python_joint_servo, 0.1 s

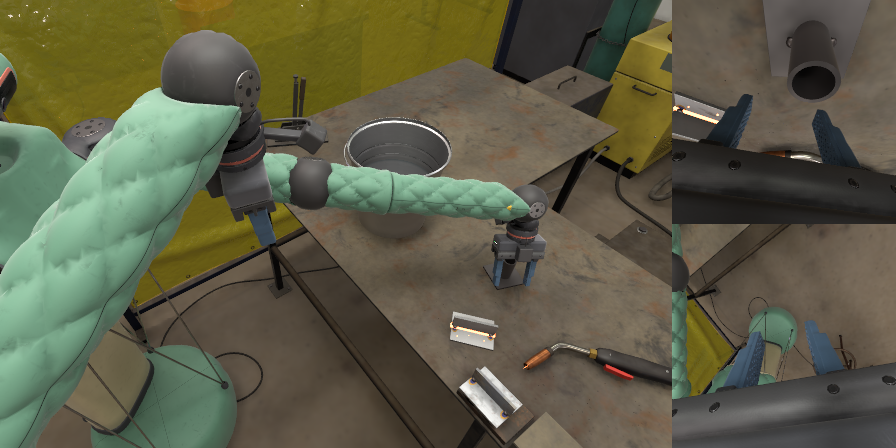R joints 120 41 -79 105 -60 104 -134, 639 -119 1435, 5 12 -99, 45 -89 -9, 45. L joints 94 -8 121 27 83 82 81, 1121 212 968, 5 -36 -93, 99 17 -1, 66. Torso joints 679. Camera 810 -478 1824, -14 68 -72, 98 18 -2
right.servo_j([2.086, 0.711, -1.384, 1.834, -1.043, 1.811, -2.342])
right.gripper.move(0.045)
left.servo_j([1.633, -0.147, 2.115, 0.468, 1.440, 1.438, 1.421])
left.gripper.move(0.066)
torso.move(0.679)

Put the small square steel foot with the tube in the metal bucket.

left.servo_j([1.617, -0.123, 2.054, 0.422, 1.389, 1.436, 1.508])
